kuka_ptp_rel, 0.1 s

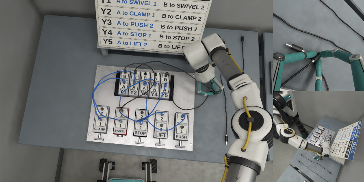R joints 85 29 -123 46 -92 86 23, 582 -409 22, -28 -48 -83, -96 12 25, 11, tips 0 -12 199, 9 5 198, -11 7 198. Torso joints 434. Base. Camera 310 -67 1083, 24 1 -97, 2 -100 -1

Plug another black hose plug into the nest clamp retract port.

PTP_REL {A1 0.94, A2 0.71, A3 0.09, A4 1.63, A5 0.46, A6 1.46, A7 1.26}
GRIP(7.0)
